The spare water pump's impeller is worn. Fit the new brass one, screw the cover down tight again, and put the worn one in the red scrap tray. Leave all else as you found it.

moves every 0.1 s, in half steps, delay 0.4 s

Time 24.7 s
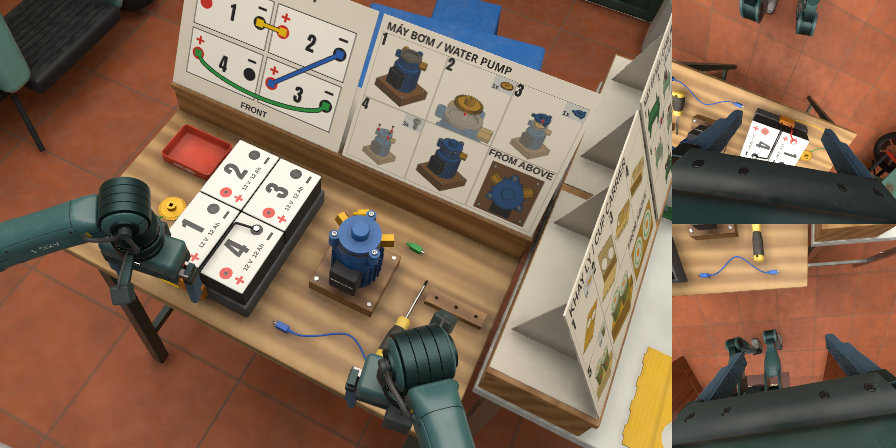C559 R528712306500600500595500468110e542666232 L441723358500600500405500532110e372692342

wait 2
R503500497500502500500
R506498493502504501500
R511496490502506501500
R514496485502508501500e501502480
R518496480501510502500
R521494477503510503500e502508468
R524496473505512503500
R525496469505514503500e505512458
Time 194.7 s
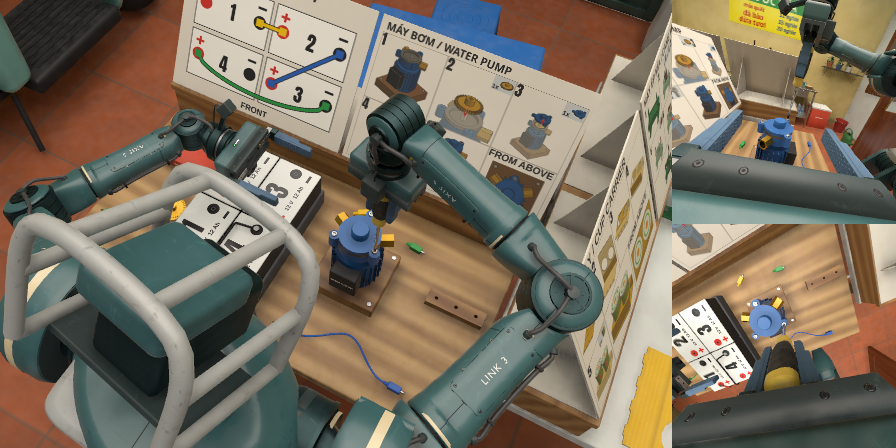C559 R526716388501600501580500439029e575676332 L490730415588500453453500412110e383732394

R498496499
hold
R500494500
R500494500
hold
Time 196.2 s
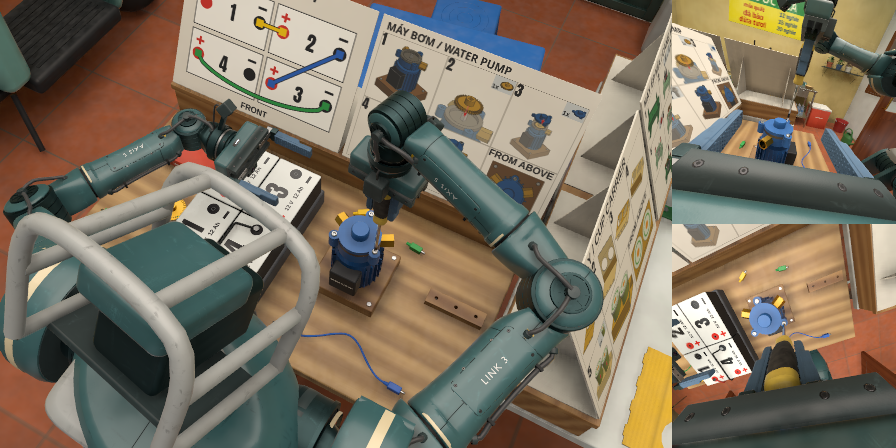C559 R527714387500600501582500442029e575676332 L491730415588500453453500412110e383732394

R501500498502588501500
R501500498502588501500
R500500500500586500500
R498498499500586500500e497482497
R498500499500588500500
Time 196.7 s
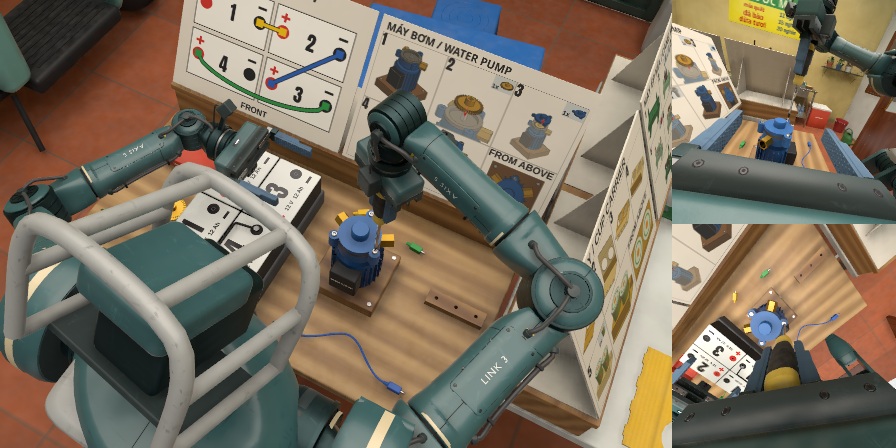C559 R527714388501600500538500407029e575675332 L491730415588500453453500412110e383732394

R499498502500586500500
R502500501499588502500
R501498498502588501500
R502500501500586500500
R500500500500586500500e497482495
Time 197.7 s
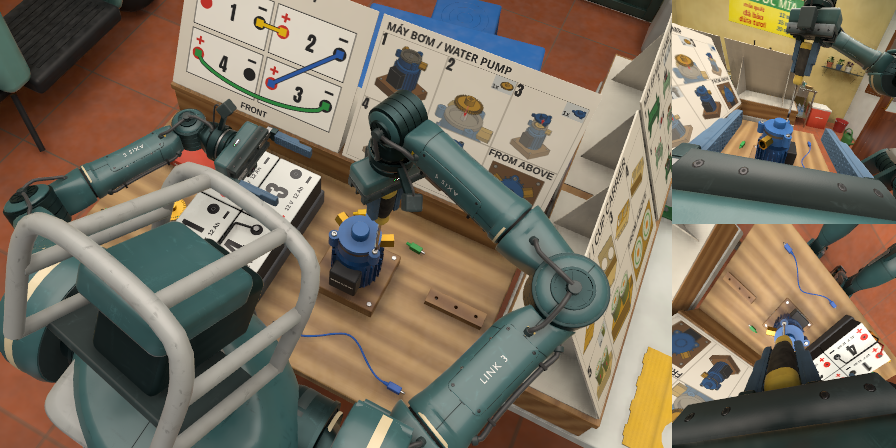C559 R527714388500600500409500458029e574669330 L491730415588500453453500412110e383732394

R500500500500588500500
R500498500500568500500e496482493
R500498500500532500500
R500498500500508500500
hold
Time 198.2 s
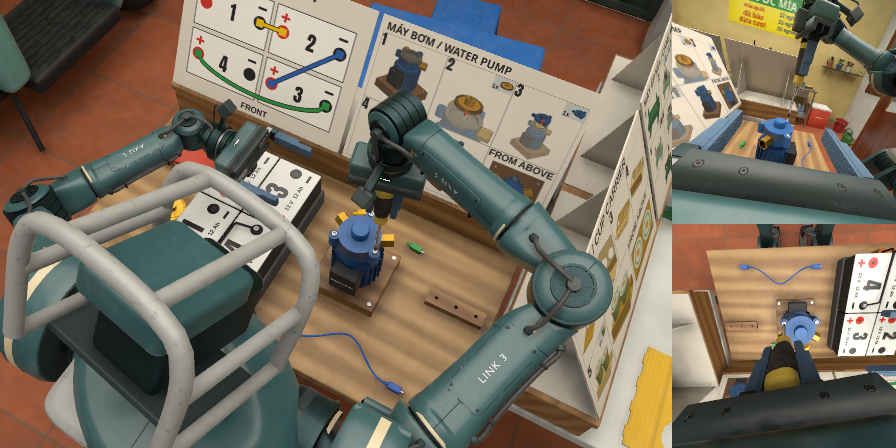C559 R527714387500600499407500536029e573665329 L491730415588500453453500412110e383732394

hold
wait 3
R499500502
hold
hold
R500500500
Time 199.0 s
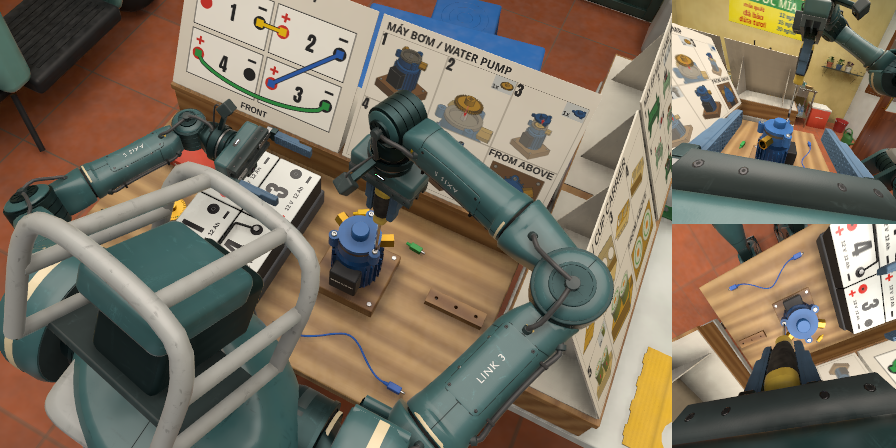C559 R527714387500600500422500563029e573663328 L491730415588500453453500412110e383732394

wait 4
R500500500
R500504500
R500506500
R500506500
R500504500
R500506500
hold
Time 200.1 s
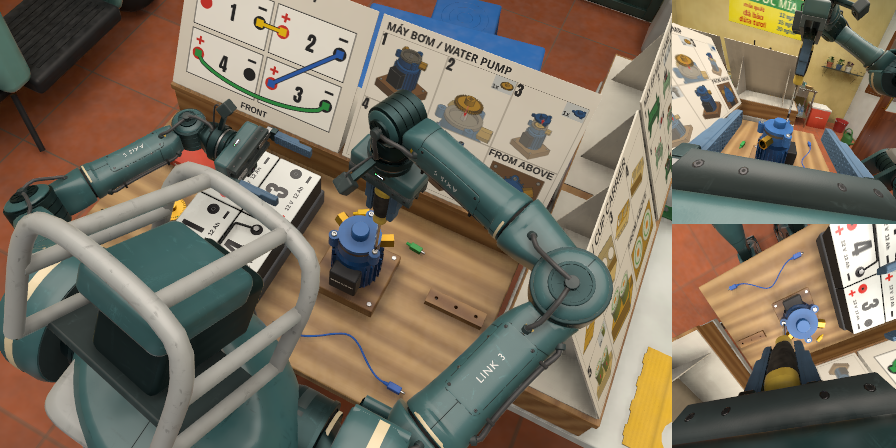C559 R527715388500600499422500563029e573663328 L491730415588500453453500412110e383732394

hold
hold
hold
hold
hold
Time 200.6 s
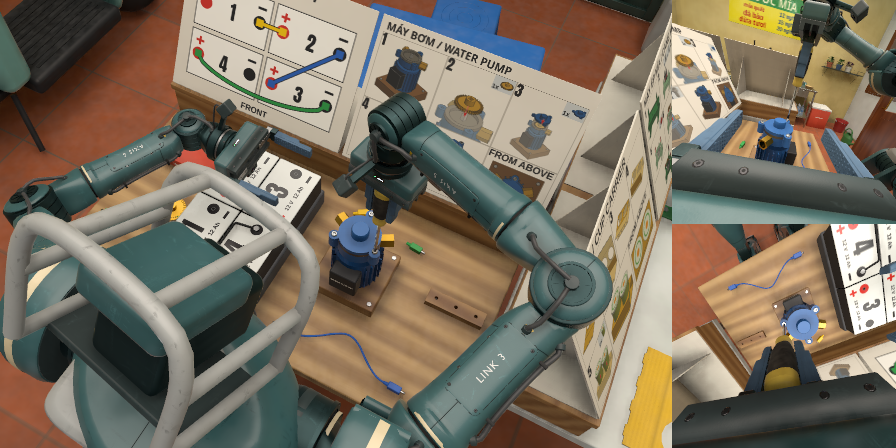C559 R527716388500600500422500563029e573663328 L490730415588500453453500412110e383732394

R502506501
hold
R500508500
hold
R500508500500488500500
R500508500500468500500
R502510501500452500500
R502508501500446500500
R502508501500444500500
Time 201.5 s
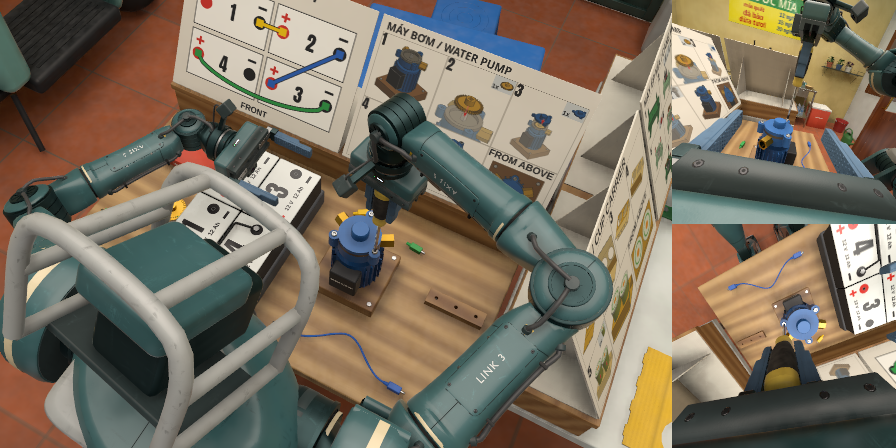C559 R527716387500600500422500562029e573663328 L490730415588500453453500412110e383732394

R502510501500444500500
R502508501500444500500
R502508501500444500500
R502508501500446500500
R502510501500446500500
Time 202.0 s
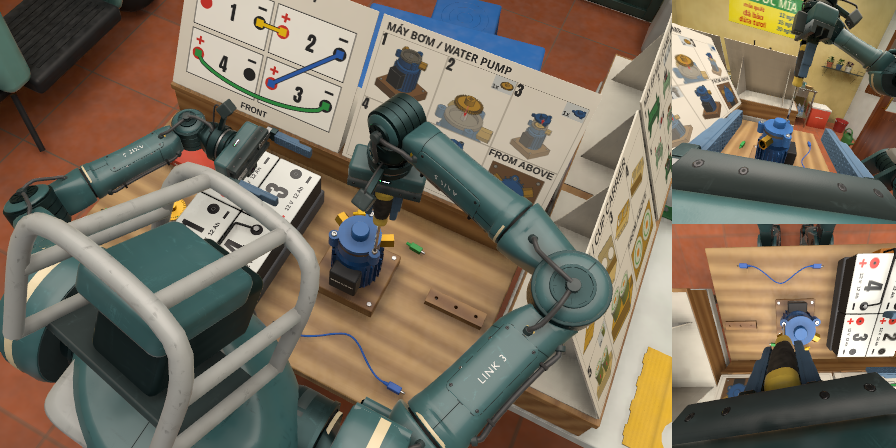C559 R527716388500600500403500523029e574666329 L490730415588500453453500412110e383732394

R502508501500444500500
R499508502498444499500
R499508502498446499500
R500510500500446500500
R500508500500444500500
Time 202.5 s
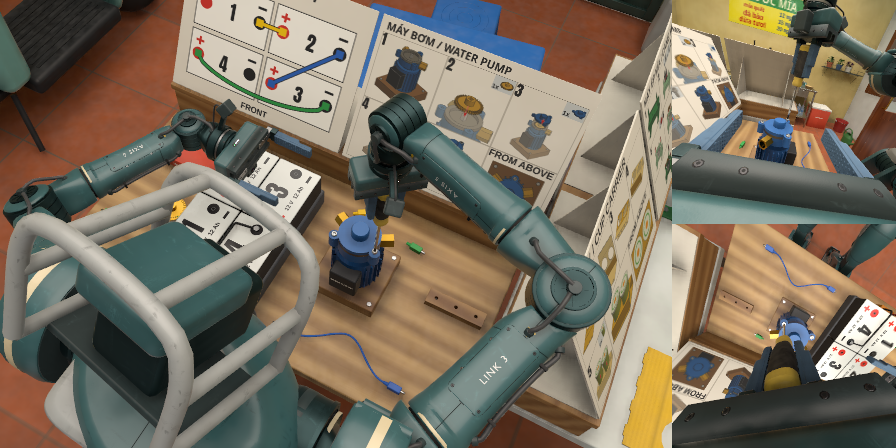C559 R527716388500600500404500473029e574668330 L490730415588500453453500412110e383732394

R500508500500444500500
R501508498500444500500
R501510498500444500500
R501510498500444500500
R499508502498446499500
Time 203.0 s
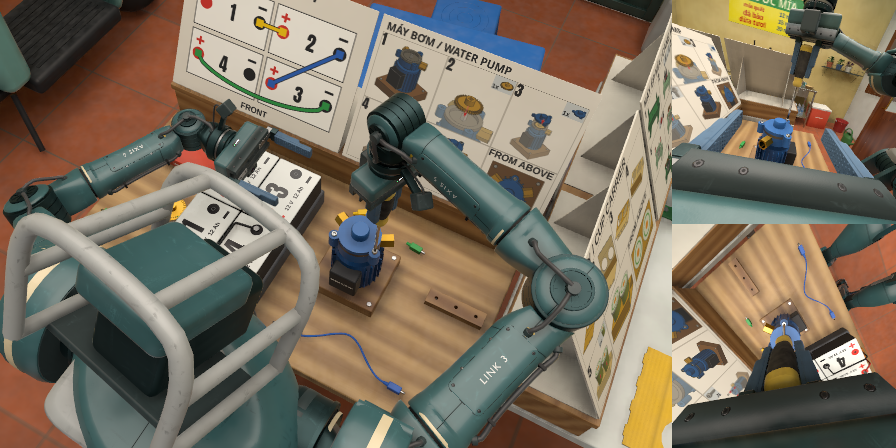C559 R527716388501600500432501427029e575671331 L490730415588500453453500412110e383732394

R499508502498446499500
R499510502498444499500
R504510499499444502500
R502508499499444502500
R501508498500444500500
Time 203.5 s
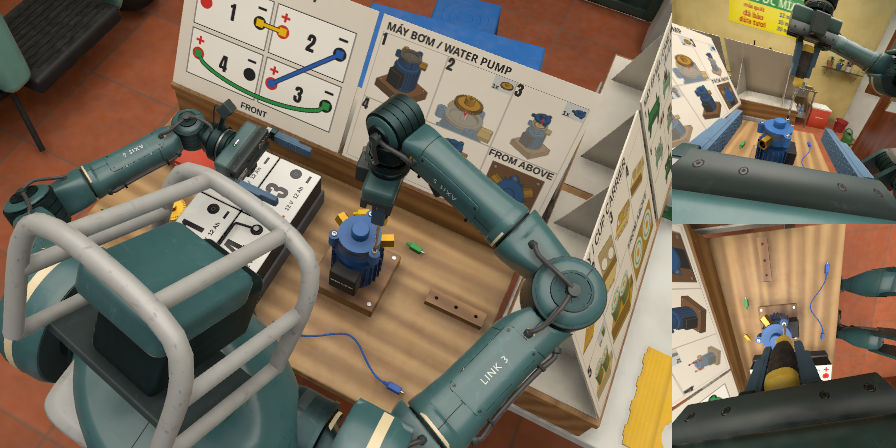C559 R527716388501600501471501404029e575673331 L490730415588500453453500412110e383732394

R499510502498444499500
R499510502498444499500
R501508498500444500500
R500508500500444500500
R499510502498444499500
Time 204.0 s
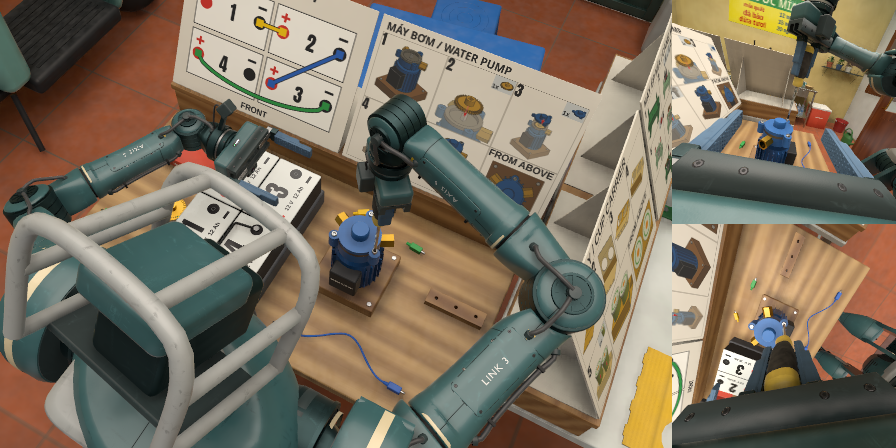C559 R527716387501600501521501402029e575675332 L490730415588500453453500412110e383732394

R499510502498446499500
R501508498500446500500
R501504498500458500500
R501498498500482500500
R500498500498502499500
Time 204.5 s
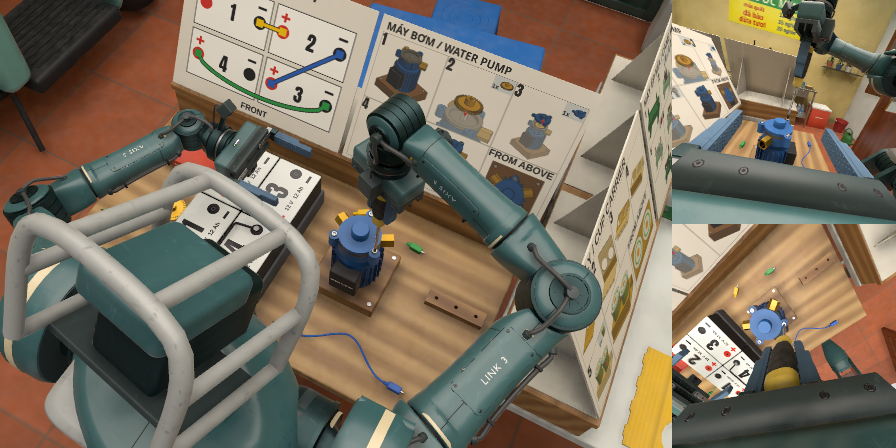C559 R526716388501600501565500424029e575677333 L490730415588500453453500412110e383732394

R501498498500508500500
R500498500500508500500
R500496500
R500494500
R500494500
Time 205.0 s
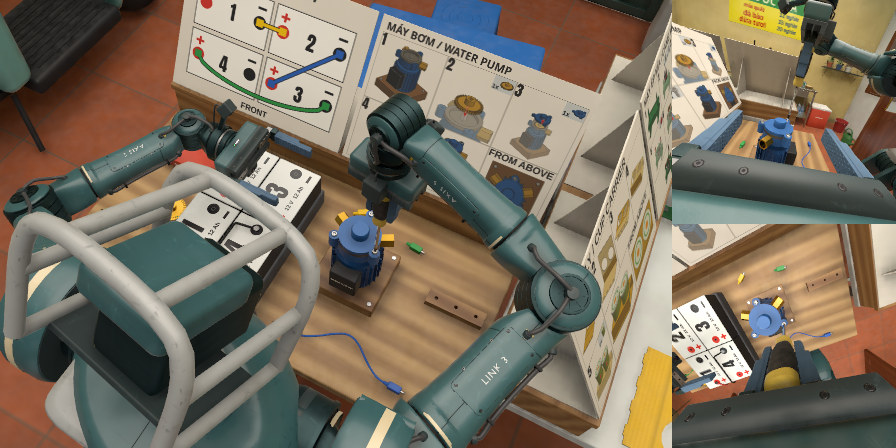C559 R527715387501600501579500439029e575678333 L491730415588500453453500412110e383732394

hold
hold
R500498500
hold
hold
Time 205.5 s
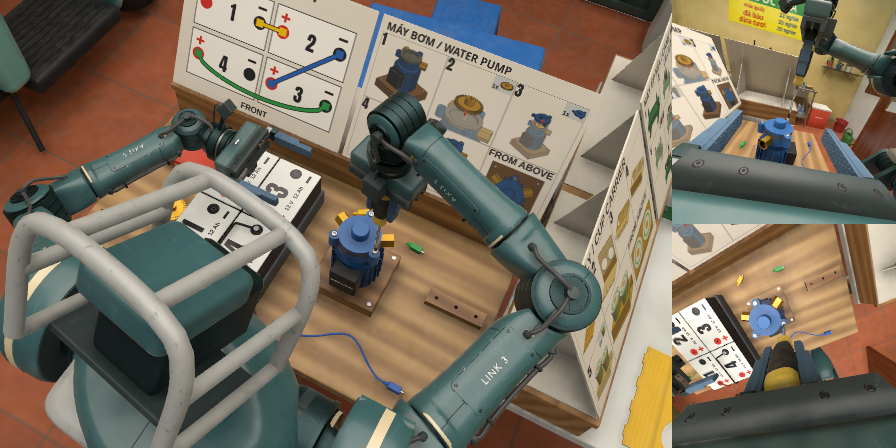C559 R527714387501600501577500437029e575678333 L491730415588500453453500412110e383732394

R499496504500498500500
R500492508e496484501
R503488513499496502500
R501488519499494502500e488480505
R499492527500492500500
R497494534501492498500
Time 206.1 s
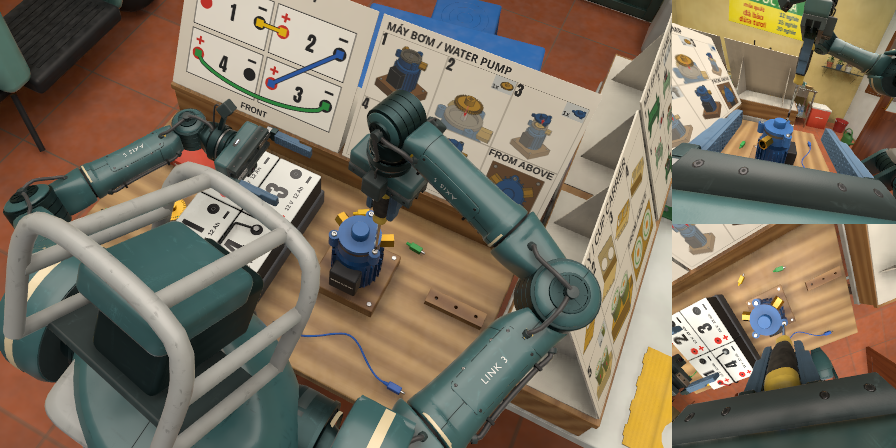C559 R527714388501600501578500437029e575677333 L491730415588500453453500412110e383732394

R499498535500492500500
R501498535500490500500
R500500537500490500500
R498502537500490500500
R499502535500490500500
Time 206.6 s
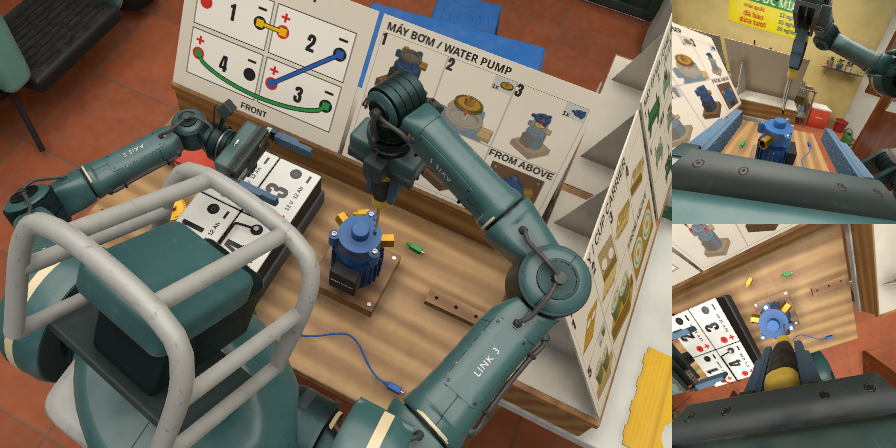C559 R526711395500600500582500442029e571673335 L491730415588500453453500412110e383732394

R500502531502492501500
R501508527502492501500
R501512521500494500500
R500512515
R499510510
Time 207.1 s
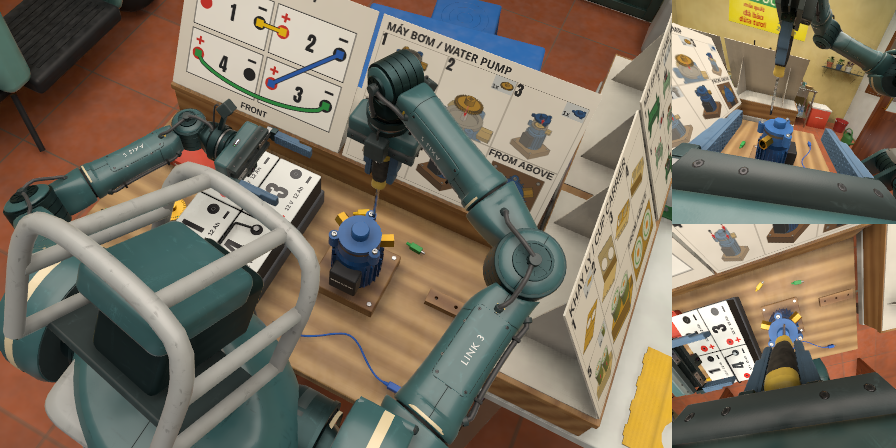C559 R526712404500600500587500450029e565674341 L491730415588500453453500412110e383732394

R499508504
hold
hold
hold
hold
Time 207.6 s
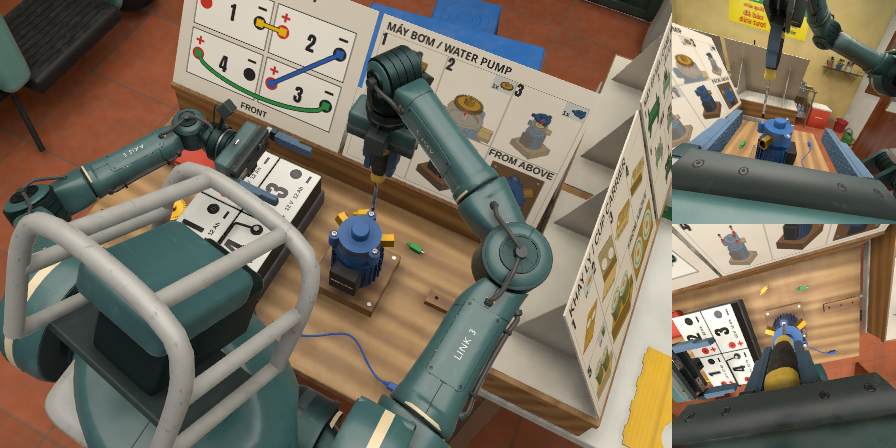C559 R526715409500600500588500453029e562675344 L491730415588500453453500412110e383732394

hold
hold
hold
hold
R500498500
hold
R500498500
R500498500
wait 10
R500502500
hold
R500504500
R500504500
R500504500
R500504500
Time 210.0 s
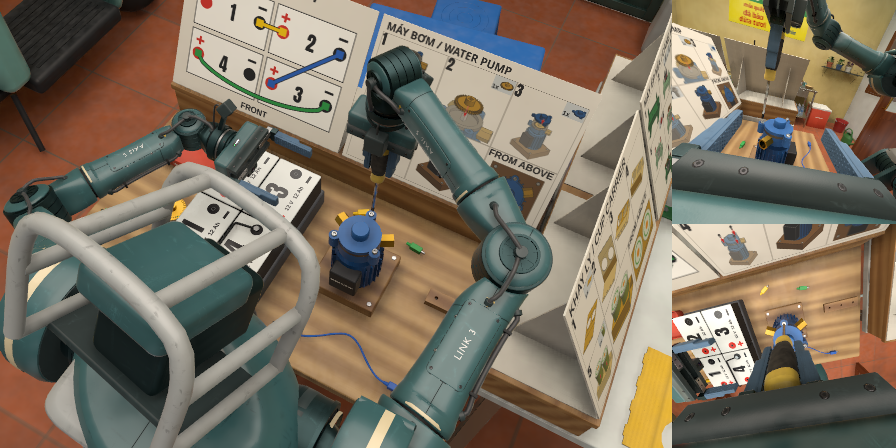C559 R526715408500600500588500453029e562675344 L491730415588500453453500412110e383732394

hold
R500504500
hold
R501504498
hold
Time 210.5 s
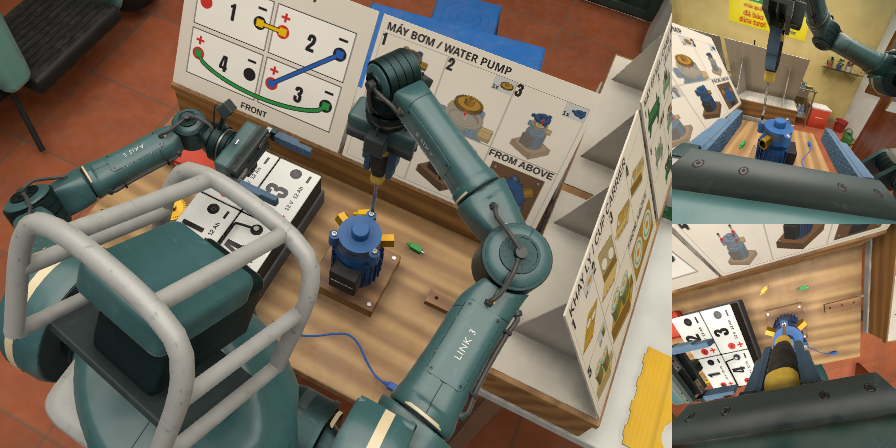C559 R526716409500600500588500453029e562676344 L491730415588500453453500412110e383732394

R500504500
hold
hold
hold
R500500500500500500500
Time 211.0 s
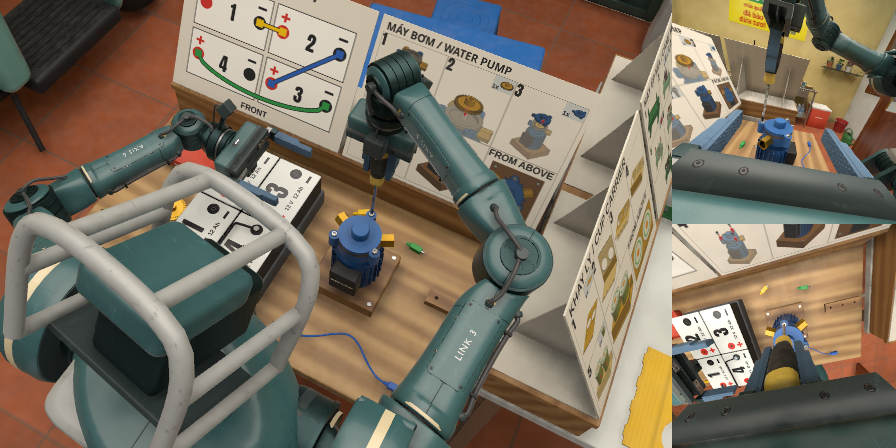C559 R526716408499600500588501453029e562676344 L490730415588500453453500412110e383732394

hold
hold
hold
hold
hold
R500502500
R500504500
R500506500
hold
hold
R500504500
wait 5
R501504502
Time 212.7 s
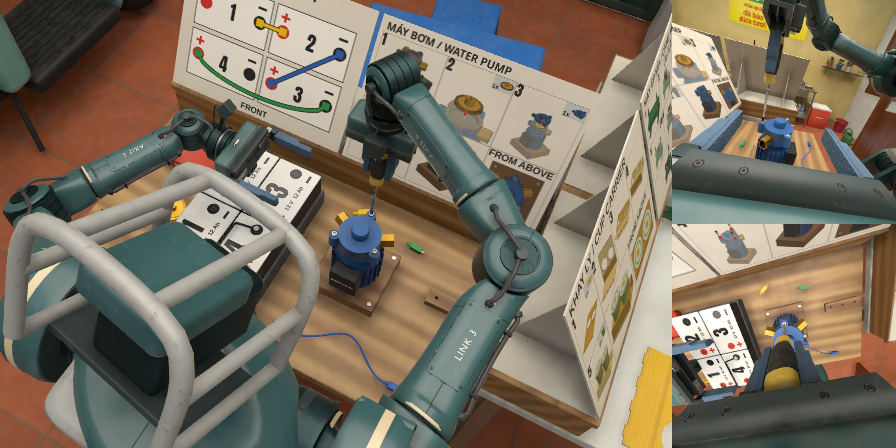C559 R526717408499600500588501453029e562677344 L491730415588500453453500412110e383732394

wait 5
R500506500
hold
R500504500
R499504502
hold
hold
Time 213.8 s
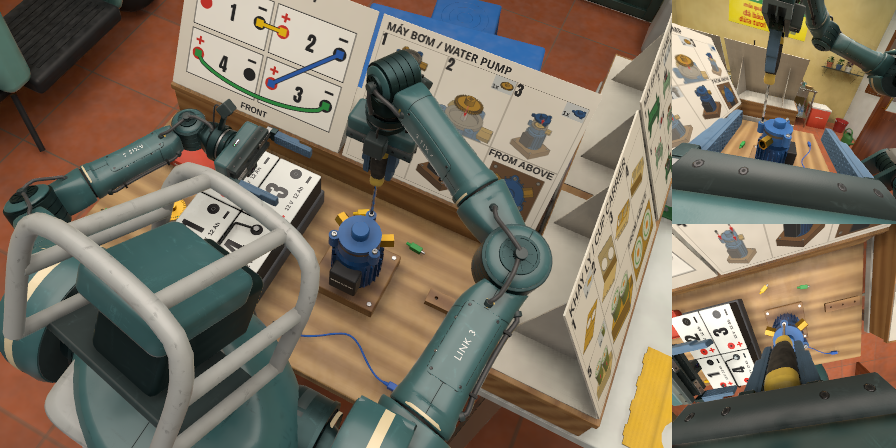C559 R526717408499600500588501453029e562677344 L490730415588500453453500412110e383732394

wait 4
R500504500
hold
R502504501
hold
hold
hold
R500506500
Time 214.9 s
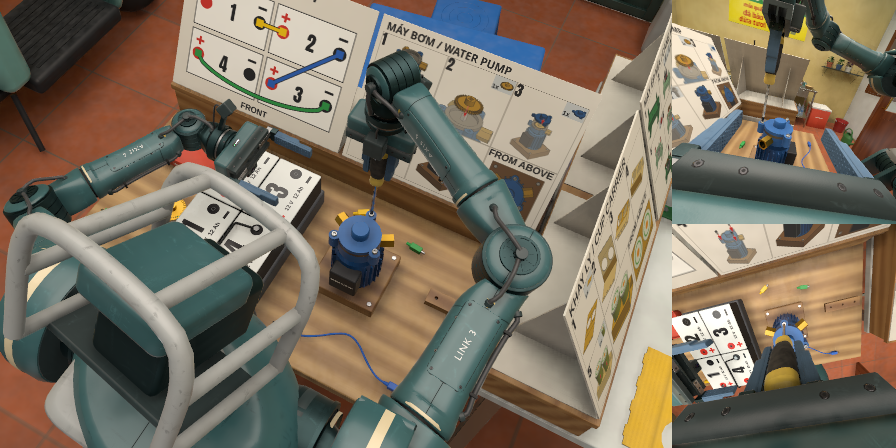C559 R526717408499600500588501453029e562677344 L490730415588500453453500412110e383732394

hold
R500504500
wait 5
R500498500
hold
R500496500
R499494498502500499500
R499494498
hold
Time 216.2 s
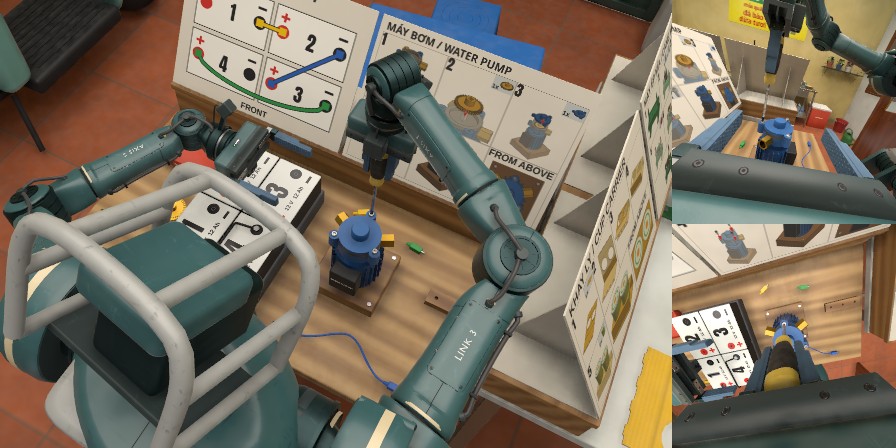C559 R526716408499600500588501453029e562677344 L491730415588500453453500412110e383732394

hold
hold
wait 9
R499498502
hold
hold
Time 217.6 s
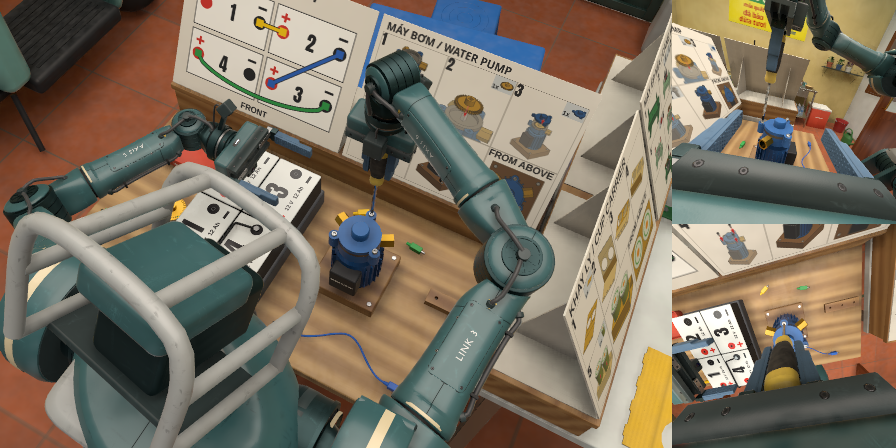C559 R526716408500600501588501453029e563676343 L491730415588500453453500412110e383732394

R500500500
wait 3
R500498500
R500496500
R500494500
R500494500
R500494500
hold
hold
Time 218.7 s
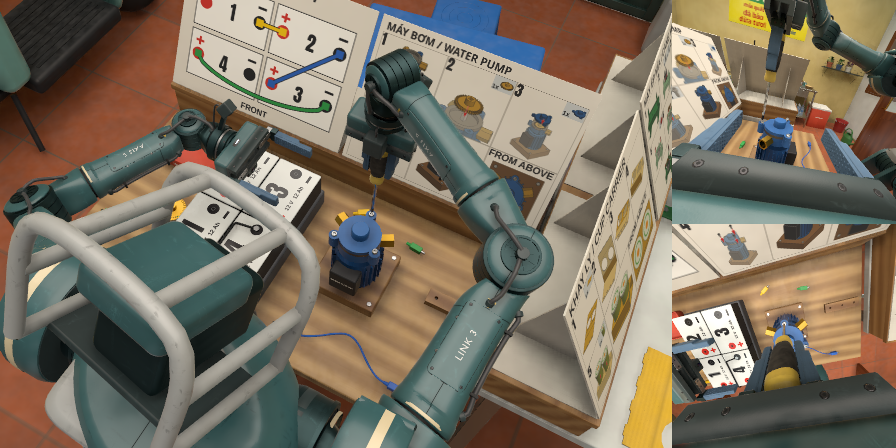C559 R526715408500600501588501453029e562676344 L491730415588500453453500412110e383732394

hold
R500500500500520500500
R500500500500554500500
R500500500500578500500
R500500500500584500500
R500498500500586500500
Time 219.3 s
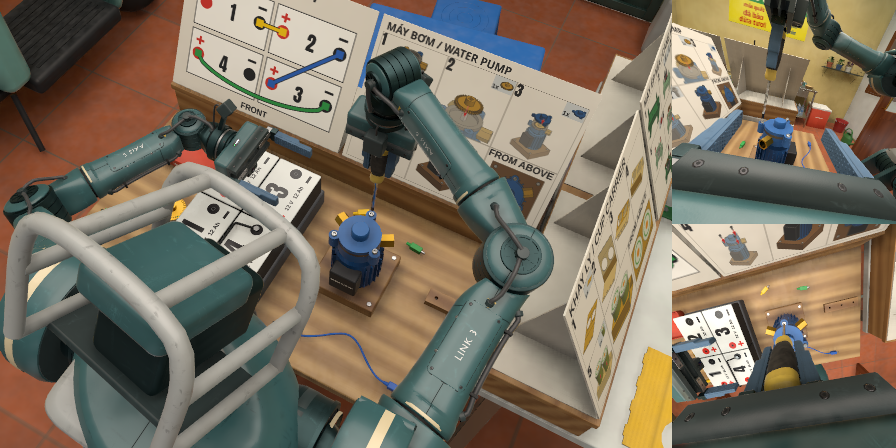C559 R526714408500600501588501453029e562675344 L491730415588500453453500412110e383732394

R498498499500586500500
R499498498500586500500
R501500498500588500500
R500500500500586500500
R500500500500588500500
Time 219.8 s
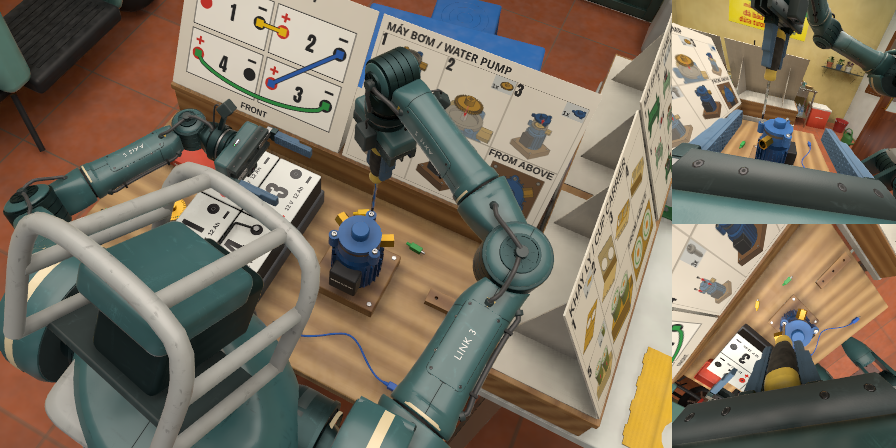C559 R526714408500600501541500409029e562674344 L491730415588500453453500412110e383732394

R500500500500588500500
R500500500500586500500
R500498500500586500500
R498498499500586500500e497486497
R499500502500586500500
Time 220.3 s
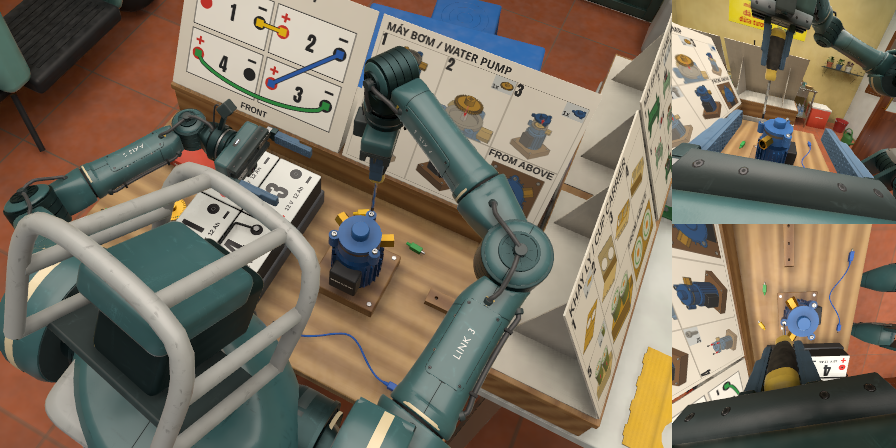C559 R526714408501600500463500407029e562673343 L491730415588500453453500412110e383732394

R500500500500586500500
R500498500500586500500
R500498500500588500500
R500500500500588500500
R500500500500586500500
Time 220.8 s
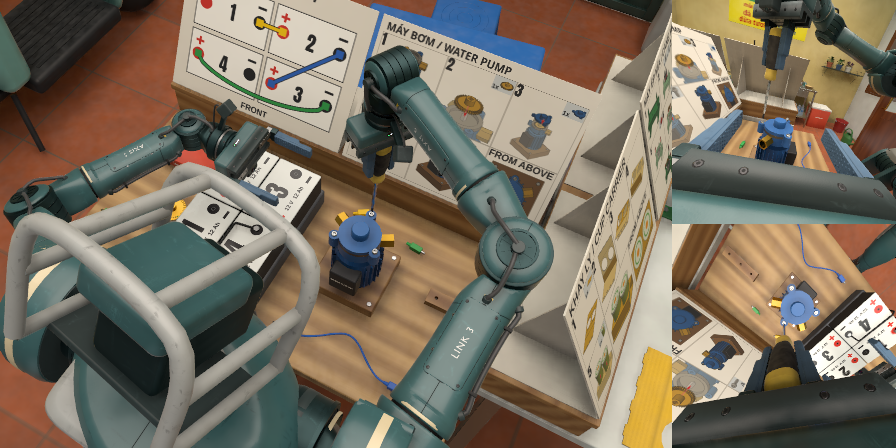C559 R526714408501600499408500462029e561670343 L491730415588500453453500412110e383732394

R500500500500568500500
R500500500500534500500
hold
hold
hold
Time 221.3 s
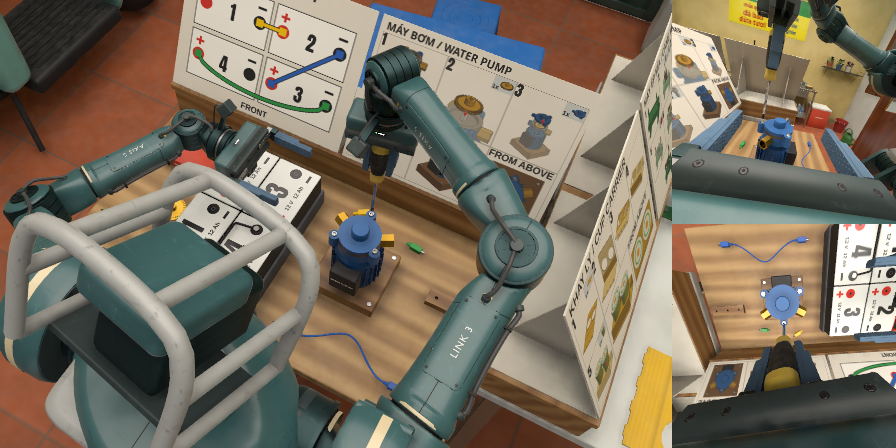C559 R526714408500600499408500540029e561668342 L491730415588500453453500412110e383732394

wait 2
R500502500
R500504500
R500506500
R500506500
R501506498
R501506498
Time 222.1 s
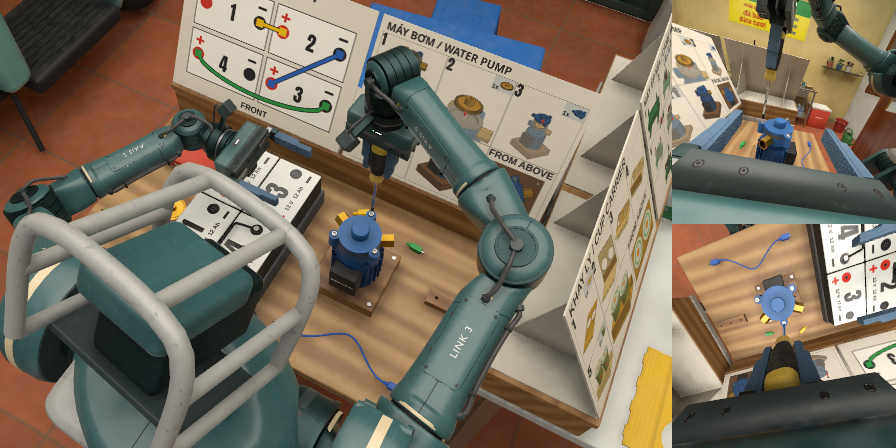C559 R526715408500600499415500553029e561668342 L491730415588500453453500412110e383732394

R500506500
R500506500
R500506500
R500506500
hold
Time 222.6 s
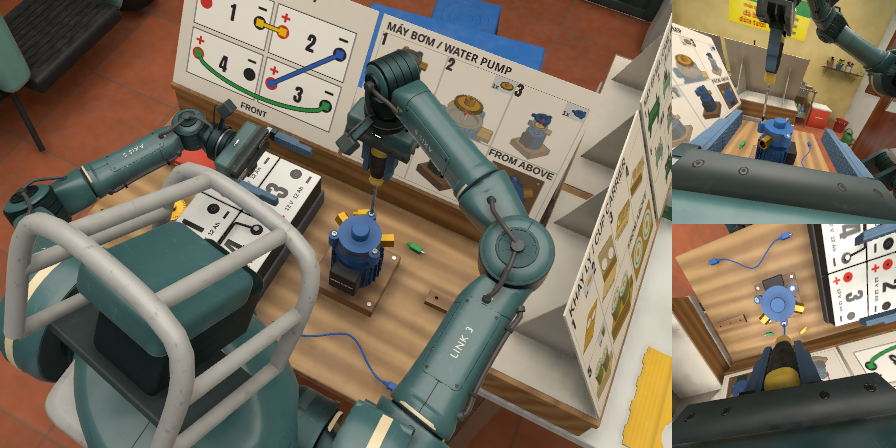C559 R526716408500600499415500553029e561669342 L491730415588500453453500412110e383732394

R500500500
hold
hold
hold
hold
hold
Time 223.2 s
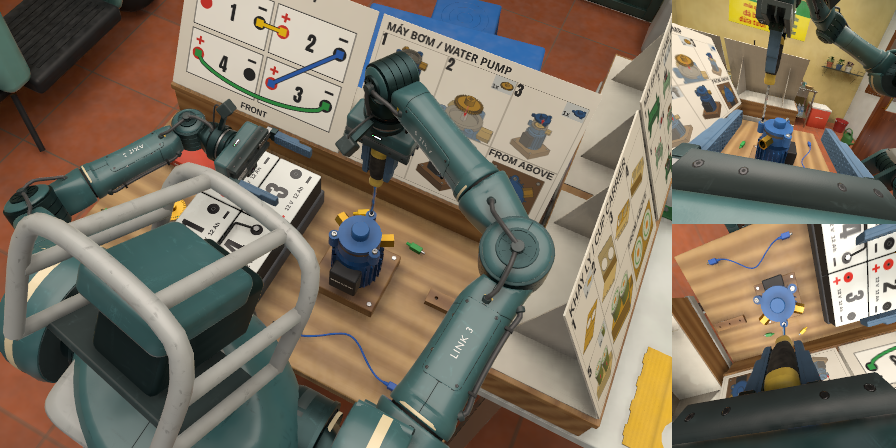C559 R526717408500600499415500553029e561669342 L491730415588500453453500412110e383732394

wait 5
R500502500
R500504500
hold
R500504500500496500500
R500504500500490500500
R500504500500484500500
R500504500500484500500
R500506500500484500500
R500504500500484500500
R500504500500482500500
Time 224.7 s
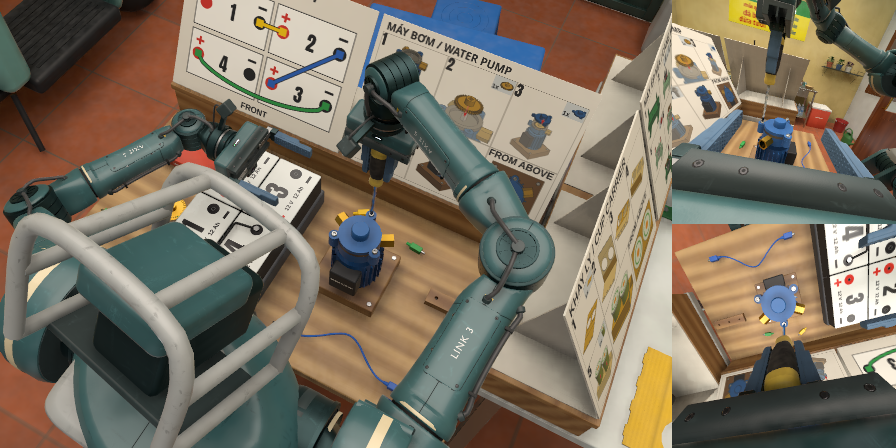C559 R526717408500600499412500548029e561669342 L490730415588500453453500412110e383732394

R500504500500482500500
R500504500500484500500
R500504500500484500500
R500504500500482500500
R502504501499482502500
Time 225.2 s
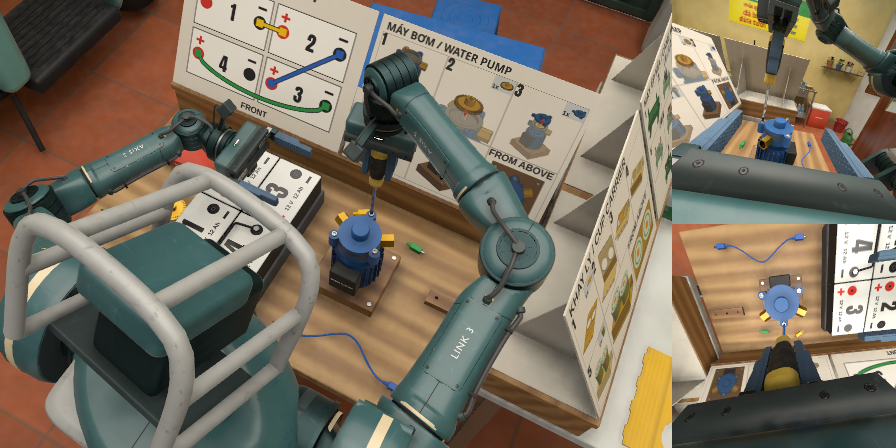C559 R526717408500600500406500535029e561670342 L491730415588500453453500412110e383732394

R502504501499484502500
R499504502498484499500
R499504502498482499500
R500504500500482500500
R500504500500484500500
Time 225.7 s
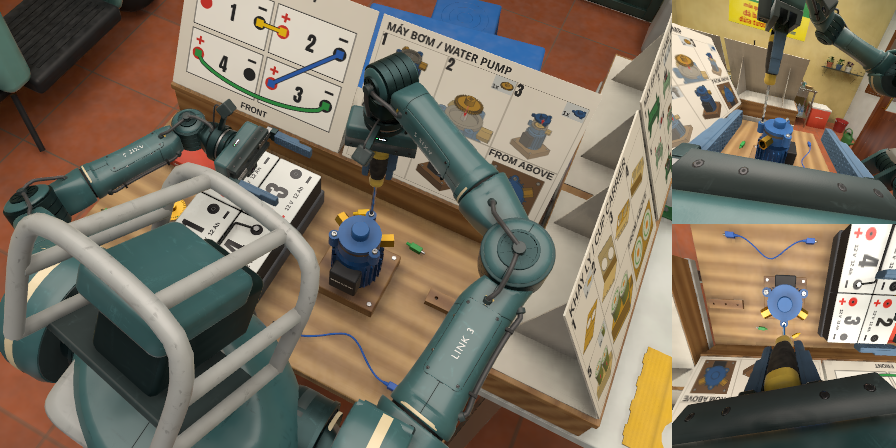C559 R526717408500600500402500520029e562670342 L490730415588500453453500412110e383732394

R500504500500484500500
R500504500500482500500
R500504500500482500500
R500504500500484500500
R500504500500484500500
